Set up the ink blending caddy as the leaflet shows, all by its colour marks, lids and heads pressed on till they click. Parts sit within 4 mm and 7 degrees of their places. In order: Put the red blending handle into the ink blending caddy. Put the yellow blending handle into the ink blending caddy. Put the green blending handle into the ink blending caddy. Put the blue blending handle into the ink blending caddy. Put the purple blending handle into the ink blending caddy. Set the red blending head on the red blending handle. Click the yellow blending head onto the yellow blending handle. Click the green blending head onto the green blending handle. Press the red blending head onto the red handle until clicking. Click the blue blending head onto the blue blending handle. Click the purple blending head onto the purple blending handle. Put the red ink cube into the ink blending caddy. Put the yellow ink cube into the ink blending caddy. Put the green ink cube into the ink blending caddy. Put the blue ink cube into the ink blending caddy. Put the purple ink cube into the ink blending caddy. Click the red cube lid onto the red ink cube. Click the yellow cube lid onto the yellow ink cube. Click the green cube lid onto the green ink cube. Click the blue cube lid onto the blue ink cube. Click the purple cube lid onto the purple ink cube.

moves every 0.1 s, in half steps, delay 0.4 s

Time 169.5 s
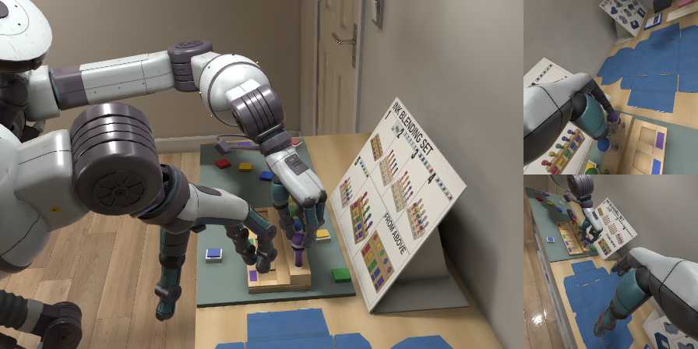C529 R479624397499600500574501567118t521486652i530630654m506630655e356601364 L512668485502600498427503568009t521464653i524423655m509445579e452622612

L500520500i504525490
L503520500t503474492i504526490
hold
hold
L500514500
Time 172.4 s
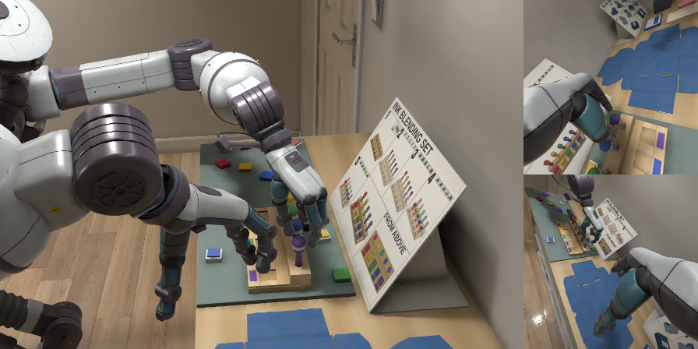C529 R479624397499600500574501567118t521486652i530630654m506630655e356601364 L512665485502600498427502568021t521471653i522413655m508446592e452621612

L505498618e460508596
L504502617500496500500
L504500617
L504500617501496502500
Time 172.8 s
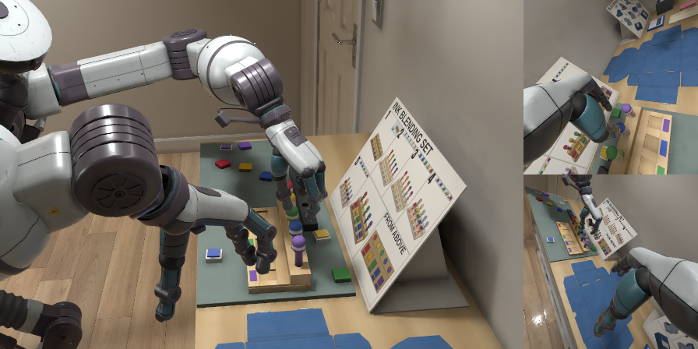C529 R479624397499600500574500567118t521486652i530630654m506630655e356601364 L512659499503600498427503568021t522471653i522413655m508446593e448618624

L504502617e452510577
L504502617500496500500e448504575
L505498615e444508576
L504500617500496500500e444514570
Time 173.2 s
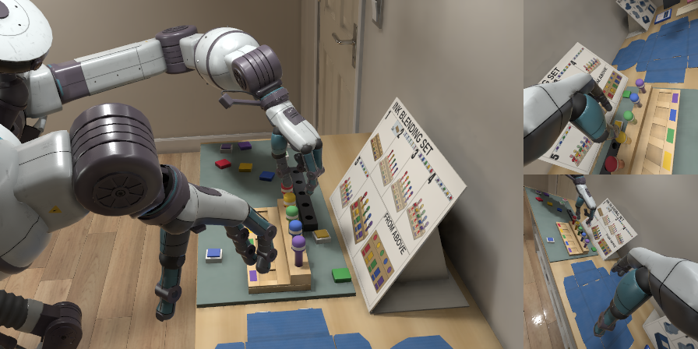C529 R479624397499600500574500567118t521486652i530630654m506630655e356601364 L513658523503600498425504566021t522471653i522413655m508446593e440620643

L504500617e443512566
L504500617500496500500e444510560
L505502615e444514557
L505506615500496500500e444512552
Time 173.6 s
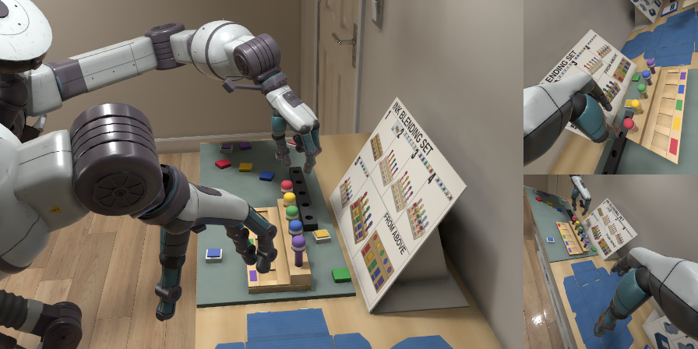C529 R479624397499600500574500567118t521486652i530630654m506630655e356601364 L514658546504600498424504564021t522471653i522413655m508446593e429622658

L504508617e445514549
L504508617500496500500e442508546
L504514617
L505512615500496500500
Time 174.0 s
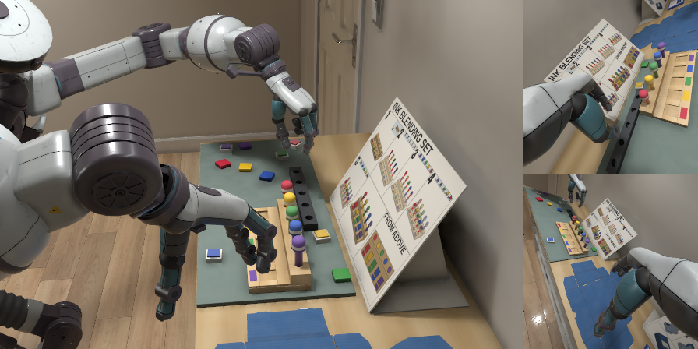C529 R479624397499600500574500567118t521486652i530630654m506630655e356602364 L515659569504600497422505563021t522471653i522413655m508446593e417625671

L504524614
L506526613500496500500e455516530
L504532611500496500500e453514529
L504538611e458516525
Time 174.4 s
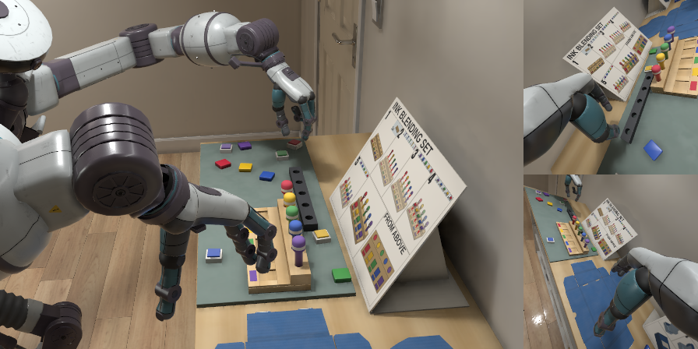C529 R479624397499600500574500567118t521486652i530630654m506630655e356601364 L516660593504600497421505561021t522471653i522413655m508446593e406627681

L502546605500496500500e463522521
L503556597e467526517
L503558576e472526513
L504554551e481520508
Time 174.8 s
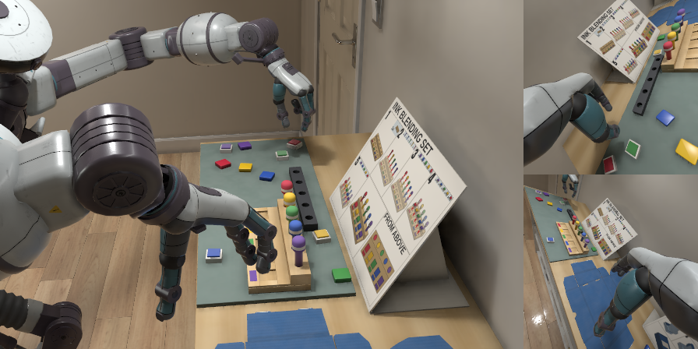C529 R479624397499600500574500567118t521486652i530630654m506630655e356601364 L516666615504600497419505559021t522471653i522413655m508446593e396631687

L502544527
L500534513
L500522503
L500514500
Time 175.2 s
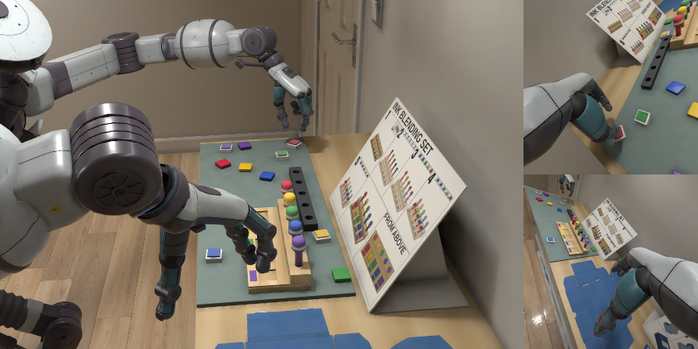C529 R479624397499600500574500567118t521486652i530630654m506630655e356601364 L517676634504600497419505558021t522471653i522413655m508446593e390636691

L500506500
hold
hold
hold
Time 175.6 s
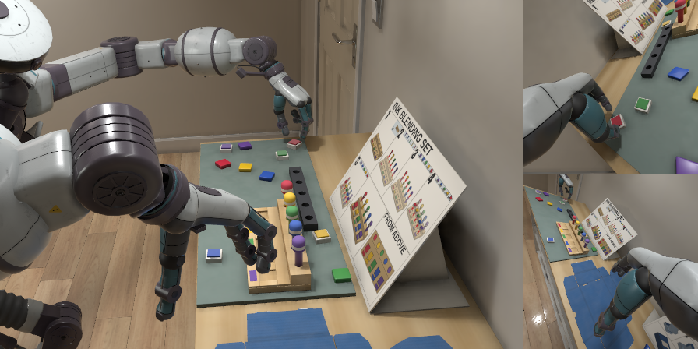C529 R479624397499600500574501567118t521486652i530630654m506630655e356601364 L517683638504600497419505558021t522471653i522413655m508446593e388639691

L502512499500502500500
L502522499
L502528499500502500500
L500522500
L500516500
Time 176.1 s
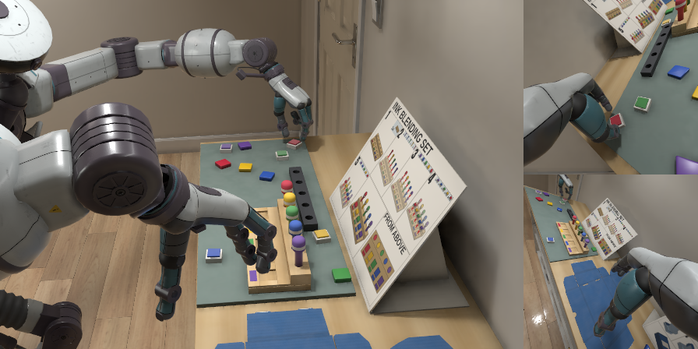C529 R479624397499600500574501567118t521486652i530630654m506630655e356601364 L517684638504600497419505558021t522471653i522413655m508446593e388639691

L500512500
hold
L500506500
Lt500497500i500503500
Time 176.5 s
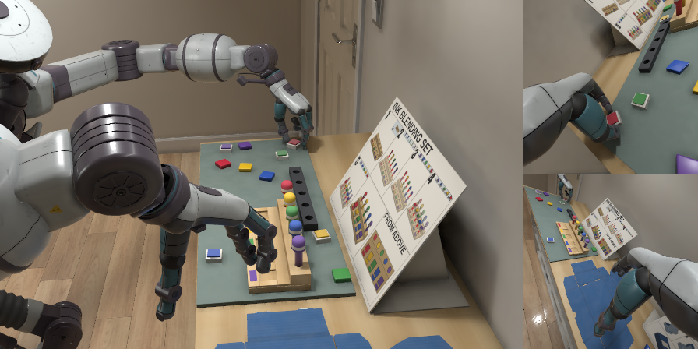C529 R479624397499600500574501567118t521486652i530630654m506630655e356601364 L517689638504600497419505559021t522471653i522413655m508446593e388641691

Lt500495500i501505500
hold
Lt500495500i501505500
Lt500498500i499500500
Lt500495499i500503499m500500499
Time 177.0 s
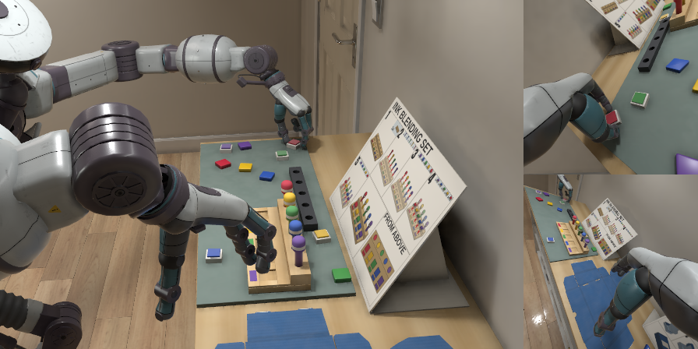C529 R479624397499600500574501567118t521486652i530630654m506630655e356601364 L517689638504600497419505559018t521470653i523415655m508446593e388642691

Lt500494499i500504499m500500496
Lt500493498
L502504499m500500496
L502500499m500500496
L502492499i501504499m500500496
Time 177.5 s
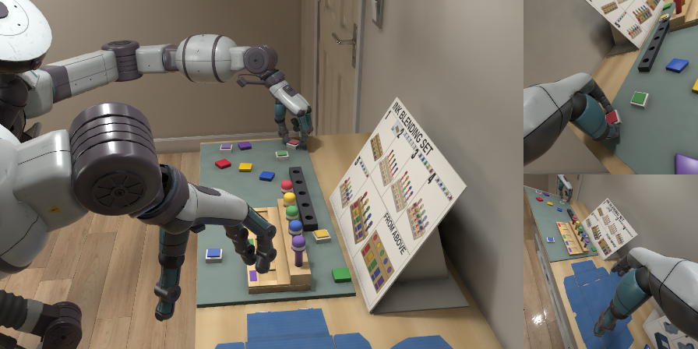C529 R479624397499600500574501567118t521486652i530630654m506630655e356601364 L517689638504600497419505559017t521469654i523417655m508446592e388642691

L500482500m500500496
L498468491e503482500
L494458477
L487450451502506499500
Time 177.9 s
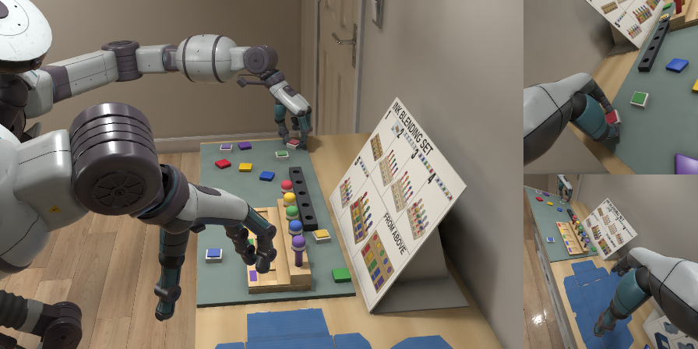C529 R479624397499600500574501567118t521486652i530630654m506630655e356601364 L517689638504600497419505559016t521468653i523418655m508446587e388642691

L480450423502516499500
L475456401502526499500e522486489
L474464391503528500500e531484484
L472474388504530499500e534490482
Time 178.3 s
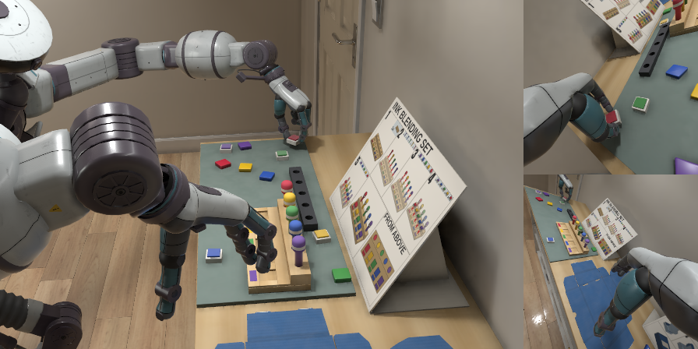C529 R479624397499600500574501567118t521486652i530630654m506630655e356601364 L517684636504600497419505559015t521467653i523417655m508446583e389639691

L472482385503530497500e537496479
L472488385502530499500e540498477
L472494385503530500500e547498471
L472498385503530500500e547500469
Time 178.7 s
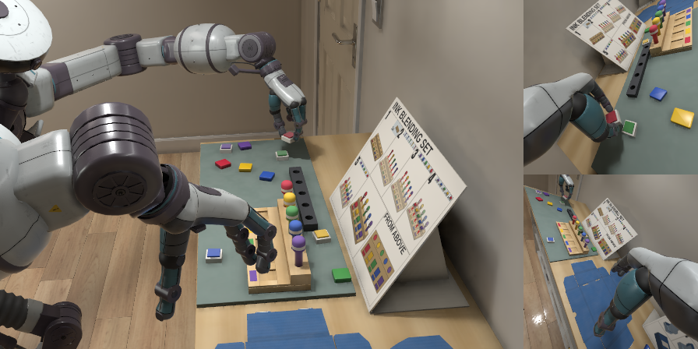C529 R479624397499600500574501567118t521486652i530630654m506630655e356601364 L512675619505600498429505570015t521467653i523417655m508446583e393636689

L472500385502530499500e550500466
L472502385502530499500e552502462
L471502384502530499500e555504459
L472498385502530499500e558500451
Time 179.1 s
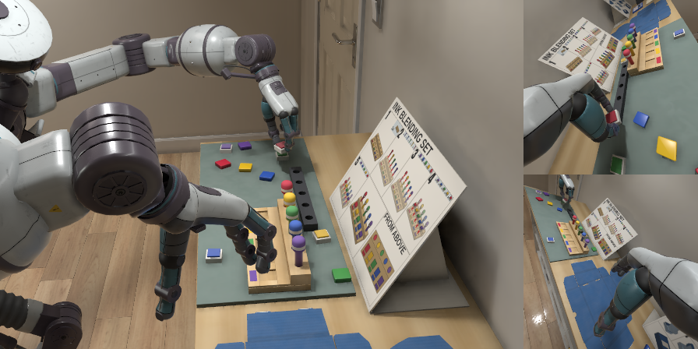C529 R479624397499600500574501567118t521486652i530630654m506630655e356601364 L507672596506600499445504583015t521467653i523417655m508446583e401635684

L469502385503530500500t501495500i500505499e560504447
L472502385502530499500e561502441
L472516388502528499500e558508441
L477526404502522499500e547512450
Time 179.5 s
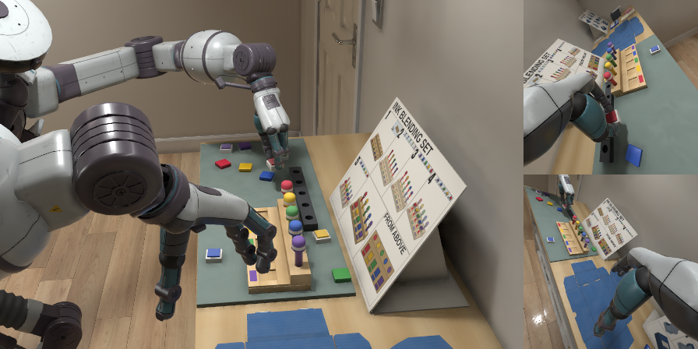C529 R479624397499600500574501567118t521486652i530630654m506630655e356601364 L501672573508600500463503593015t521467653i523417655m508446583e411635677

L482536429502514499500e535518460
L488538455e519522476
L494534477e508520488
L496524493e502512496
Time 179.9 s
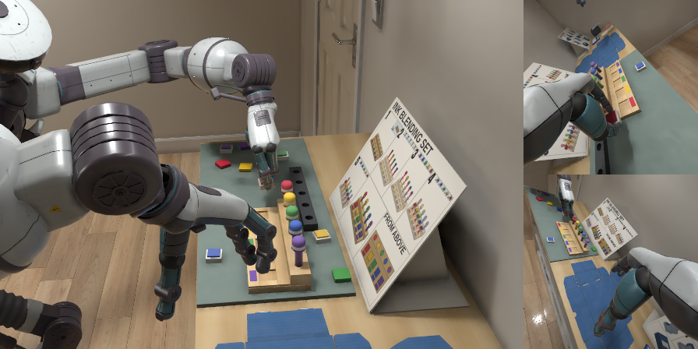C529 R479624397499600500574501567118t521486652i530630654m506630655e356601364 L495673550508600500483501599015t521467654i523417655m508446583e423636665

L499518498e498508501
L500510500e498504501
L500506500e498502501
hold
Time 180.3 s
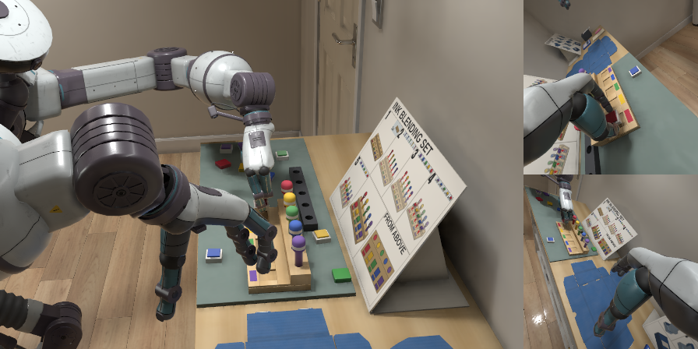C529 R479624397499600500574501567118t521486652i530630654m506630655e356601364 L492681539509600501489500599015t521467654i523417655m508446583e428640659

hold
hold
L501504502500502500500
L500508503
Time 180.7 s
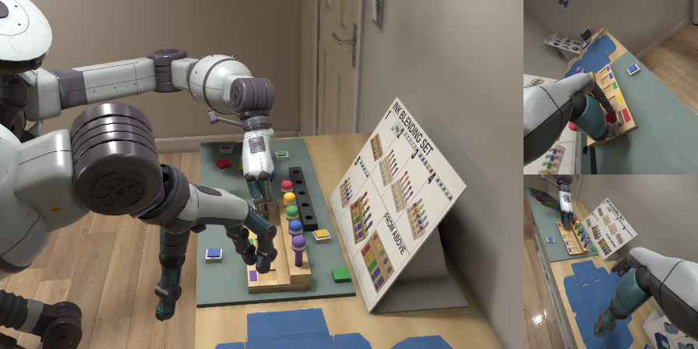C529 R479624397499600500574501567118t521486652i530630654m506630655e356601364 L492683539509600500489501599015t521467654i523417655m508446583e428640659

L500510503500502500500
L500508500
L499504498
L497502497
L496504495
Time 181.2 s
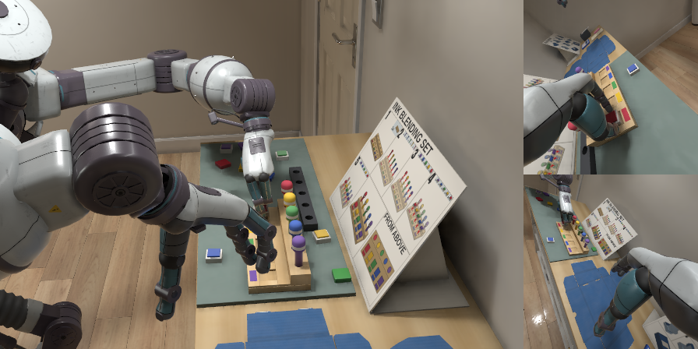C529 R479624397499600500574501567118t521486652i530630654m506630655e356601364 L492684539509600500490501599015t521467654i523417655m508446583e428641660

hold
L499504498498500504500
L501504502495500507500t501496499i500504499
L503504500495500507500t500499500i500501500
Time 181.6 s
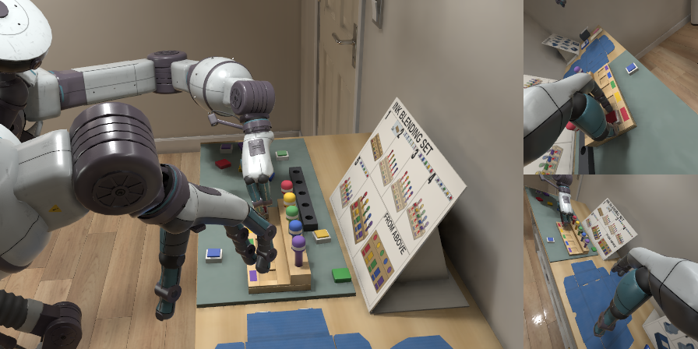C529 R479624397499600500574501567118t521486652i530630654m506630655e356601364 L492684539509600500490501600015t521467654i523417655m508446583e428641660

Lt500501500i500499500
hold
Lt500501500i500499500
Lt501502500i500499500
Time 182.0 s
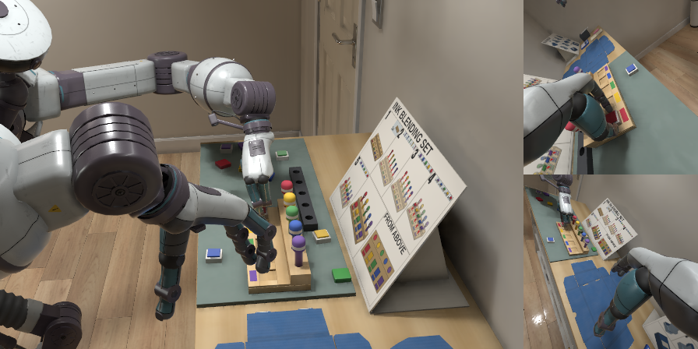C529 R479624397499600500574501567118t521486652i530630654m506630655e356601364 L492685539507600499490501600015t520468654i523417655m508446583e428642659

Lt501504500i500497500
Lt501505500i500498500
hold
Lt501505501
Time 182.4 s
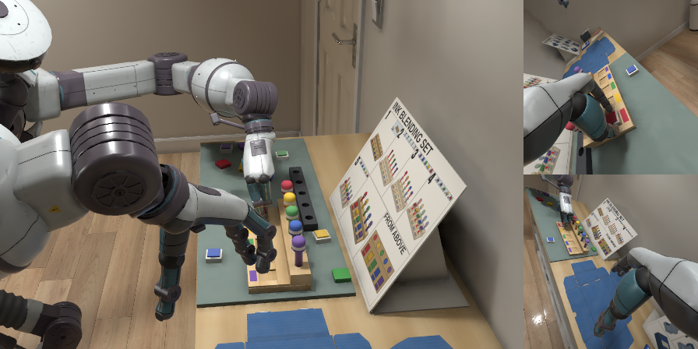C529 R479624397499600500574501567118t521486652i530630654m506630655e356601364 L492685539506600499490502599017t520468653i523416655m508446583e428643659

hold
L500502503t501505501
L500500503
hold
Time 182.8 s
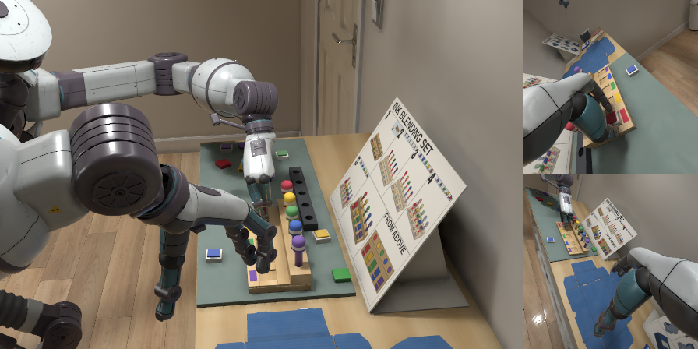C529 R479624397499600500574501567118t521486652i530630654m506630655e356601364 L492685539506600498490502599020t521470653i523414655m508446583e428643659

L502498499t500499500m500500504
Lt500497499m500500507
Lm500500507
Lt500498500m500501504
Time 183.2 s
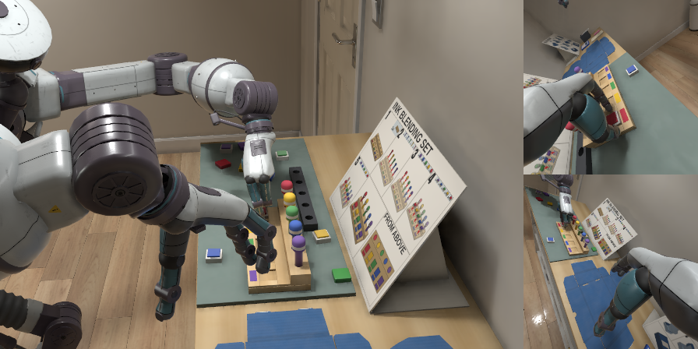C529 R479624397499600500574501567118t521486652i530630654m506630655e356601364 L492685539505600498490502599024t521474654i523414655m508446583e428643659

L500494500t500499500m500500503
L498480501
L502458499
L507434496i499499500e511462491
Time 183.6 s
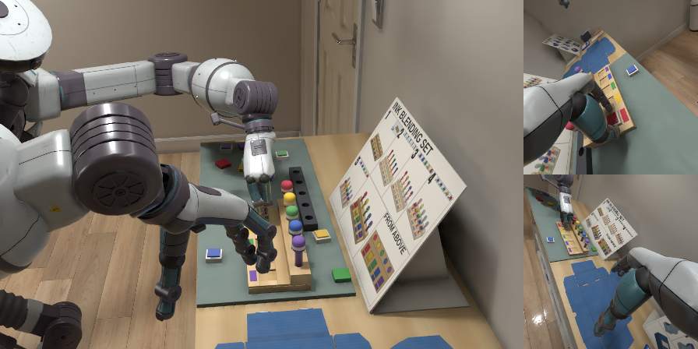C529 R479624397499600500574501567118t521486652i530630654m506630655e356601364 L492684539505600498490502599022t522472653i523414655m509446590e428643659

L523416486500502500500e522452476
L542404478498504501500e533450459
L564416465498504504500t500501500i500498500e547460437
L585438455498504504500e557470416
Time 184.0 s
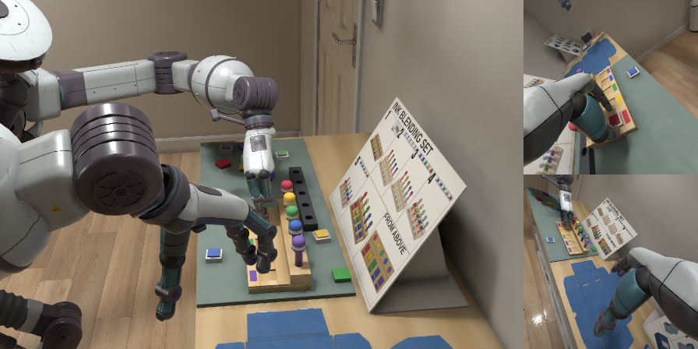C529 R479624397499600500574501567118t521486652i530630654m506630655e356601364 L492681539506600498490503599021t522471653i523414655m509446592e428641659

L597474448498506504500i500499500e560488403
L603506448498506504500e554502400
L594546453498506504500e545522407
L579576460498504501500e535538421
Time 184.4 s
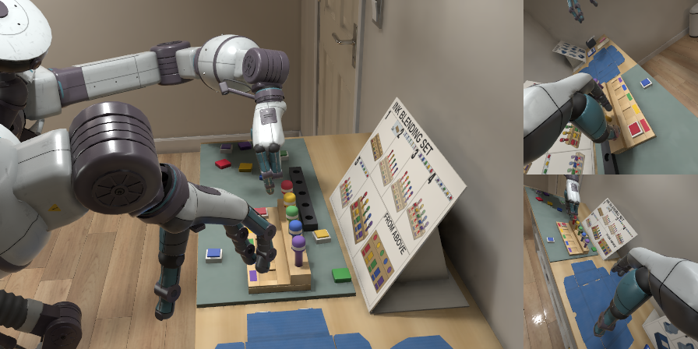C529 R478624397499600500574501567118t521486652i530630654m506630655e356601364 L499663535504600497492503600021t522471653i522412655m509446592e434632652

L558590470499502498500e522544445
L537588482e511544467
L518570493500500497500e503536487
L507552499e501530494
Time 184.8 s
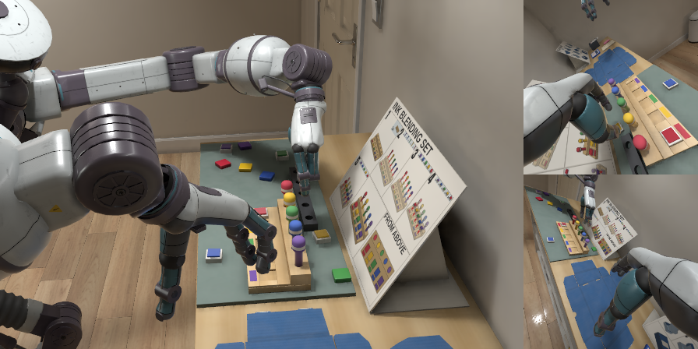C529 R479624397499600500574501567118t521486652i530630654m506630655e356601364 L518663525500600495496505600023t522472653i522411655m509446592e445632632

L502534499e498518501
L500522500e500512500
L500514500e498502504
Le500502500
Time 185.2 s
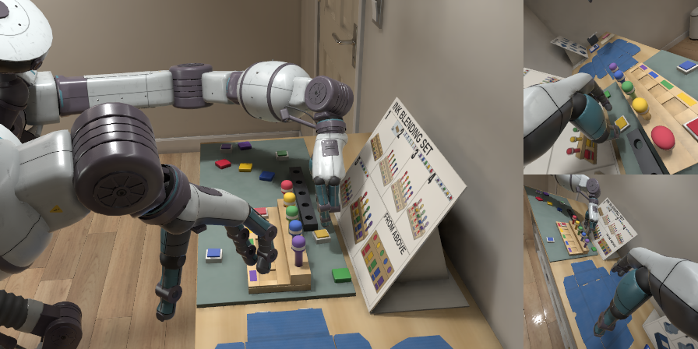C529 R479624397499600500574501567118t521486652i530630654m506630655e356601364 L527679520499600495498505600023t522472653i522411655m509446592e449640623

hold
hold
hold
L500508500
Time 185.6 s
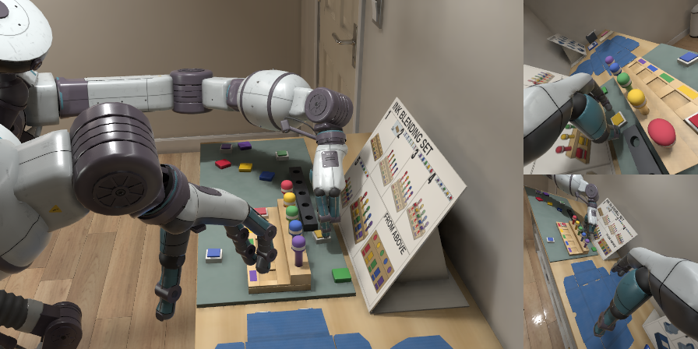C529 R479624397499600500574501567118t521486652i530630654m506630655e356601364 L527684520500600495498505600023t522472653i522411655m509446592e448643624

L498518501
L498524501
L500522500
L500516500t500501500
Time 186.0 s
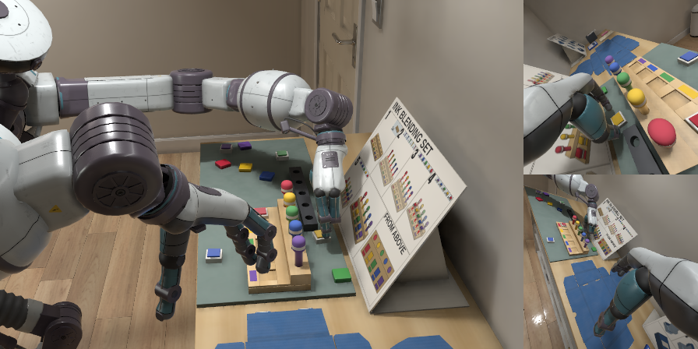C529 R479624397499600500574501567118t521486652i530630654m506630655e356601364 L527684520500600495498505600023t522472653i522411655m509446592e448643623

L500512500
L500506500
hold
Lt500499500i500502500
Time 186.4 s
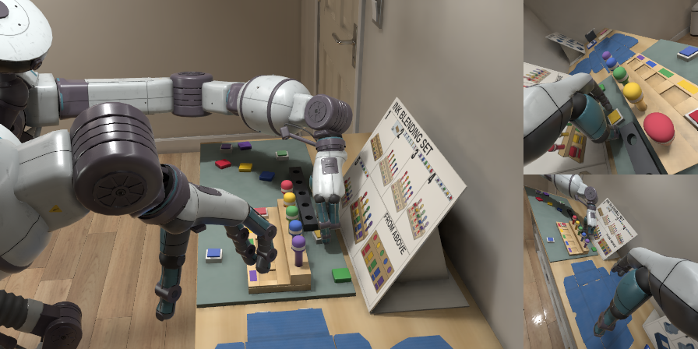C529 R479624397499600500574501567118t521486652i530630654m506630655e356601364 L527688520500600495497505600023t521472653i522411655m509446592e448645624

Lt500495500i500505500
hold
Lt500495500i500505500
Lt500495500i500505500
Lt500494500i500502500
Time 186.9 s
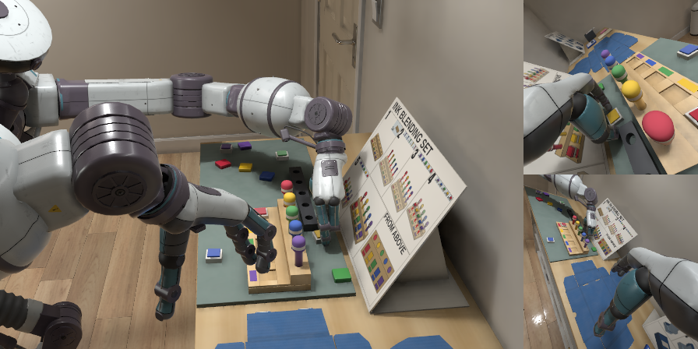C529 R479624397499600500574501567118t521486652i530630654m506630655e356601364 L527689520500600495498505600023t521473653i522412655m509446592e448646623

Lt500497499i500503499
Lt501494499i501505499m500500497
Lm500501496
L500500500t501493499i501505499m500500496
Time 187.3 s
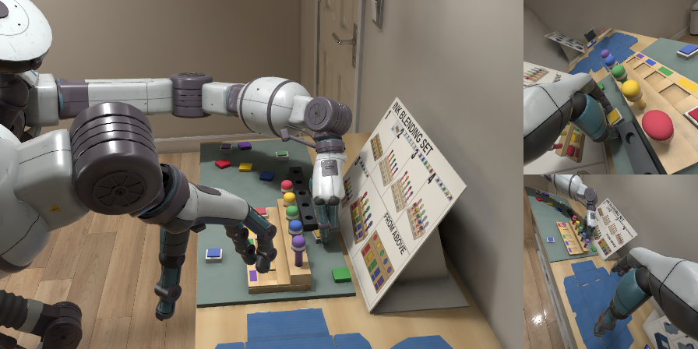C529 R479624397499600500574501567118t521486652i530630654m506630655e356601364 L527689520500600495497505600018t521470654i523417655m509446592e448646624

L500496500m500500496
L502488499m500500496
L500482497
L499482498m500499497
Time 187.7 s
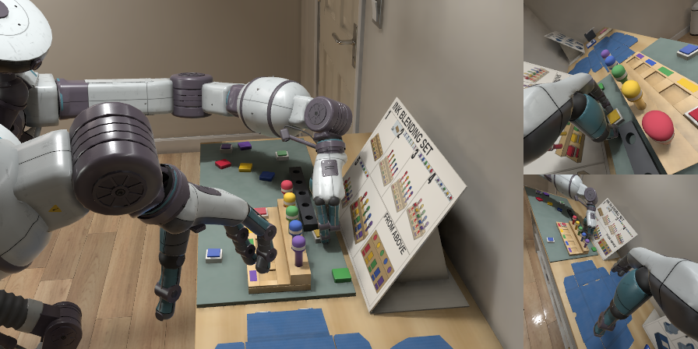C529 R479624397499600500574501567118t521486652i530630654m506630655e356601364 L527689520500600495497505600017t521470654i523418655m509446590e448646624

L498488501e501488502
L501494502t501495499i500504499m500499500e501490502
Lm500500501
L500500500
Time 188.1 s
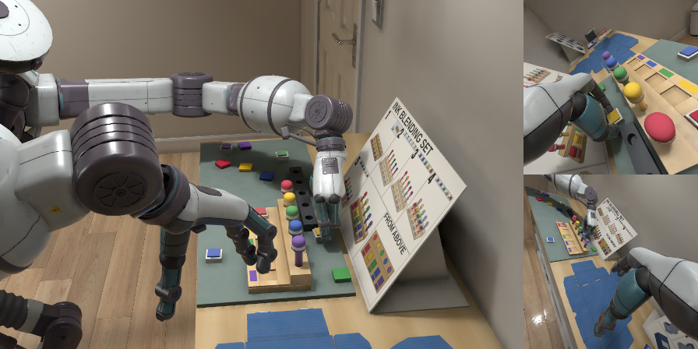C529 R479624397499600500574501567118t521486652i530630654m506630655e356601364 L527687520500600495498505600016t521469654i523418655m509446585e448645623

Lm500500501
hold
L500492500
L500480500
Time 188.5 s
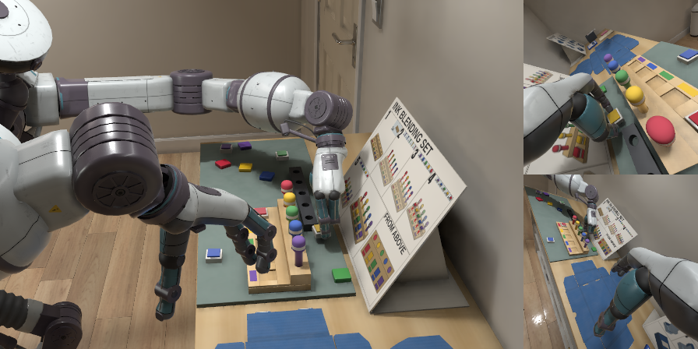C529 R479624397499600500574501567118t521486652i530630654m506630655e356601364 L527686520500600495498505600017t521469653i523418655m509445584e448644624

L499458498
L497434500
L486412502500502500500e501452504
L470400504502504499500e496442517
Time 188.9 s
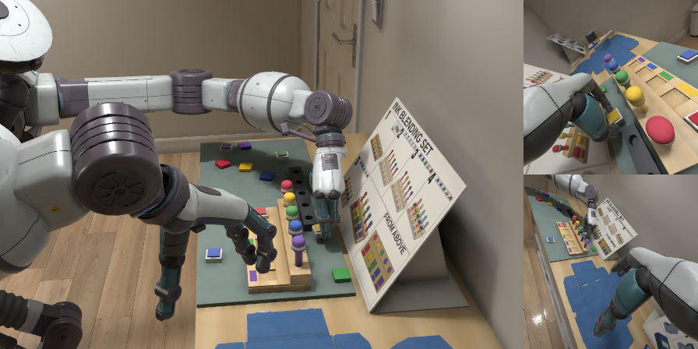C529 R479624397499600500574501567118t521486652i530630654m506630655e356601364 L527685520500600495497505600017t521469653i523418655m509445585e448644624

L444402508503506497500e487446534
L419422513505510496500e480460548
L402458514505512493500e473478562
L396500516505514493500e470498564
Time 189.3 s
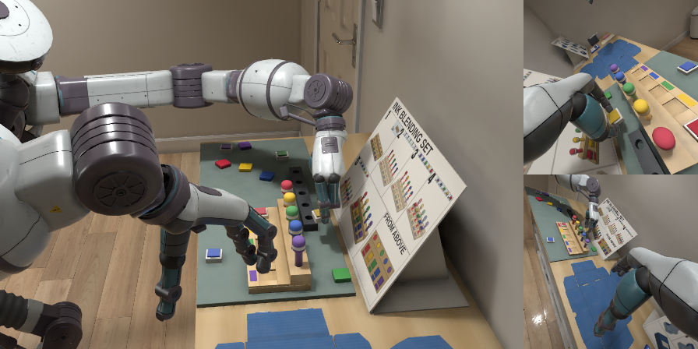C529 R479624397499600500574501567118t521486652i530630654m506630655e356601364 L526674520500600495498505600017t521469653i523418655m509445585e449638624

L403546516505514496500e472522557
L424578512503510497500t501495499i501505499e476540546
L447596508502506499500t501494499i501506499e481550534
L470588504500504500500m500500499e487546522
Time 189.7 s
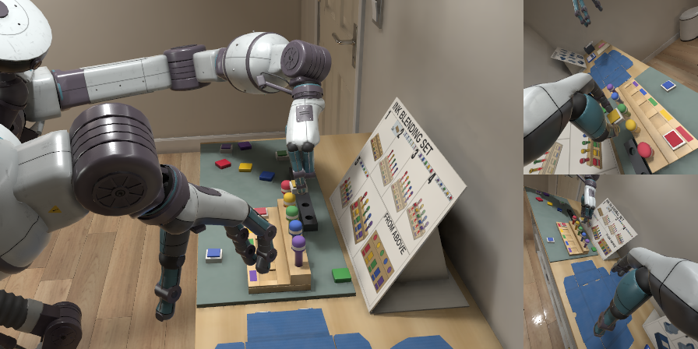C529 R479624397499600500574500567118t521486652i530630654m506630655e356601364 L512657522504600497504502600017t521469653i523418655m509445585e445629633

L486568502501502502500
L494548499t501495499i500505499
L500532500
L500520500m500500501
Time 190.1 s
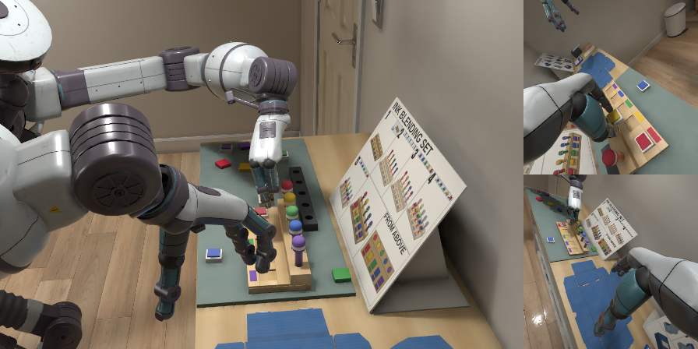C529 R479624397499600500574500567118t521486652i530630654m506630655e356601364 L496670525508600500511499599017t521469653i523418655m509445585e440635643

L500512500
hold
hold
hold
